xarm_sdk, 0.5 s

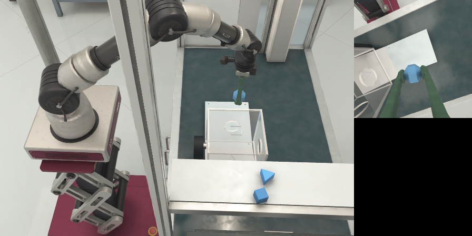R 627 195 209, 1 0 -100, 18 98 1, 44. Camera 464 -700 1232, -6 61 -79, 100 5 -3
arm.set_servo_cartesian([626.5, 194.8, 209.5, 179.6, 0.5, 169.8])
arm.set_gripper_position(386)

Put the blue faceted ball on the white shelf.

arm.set_servo_cartesian([618.0, 134.0, 318.2, 180.1, 0.0, 161.9])
arm.set_gripper_position(263)
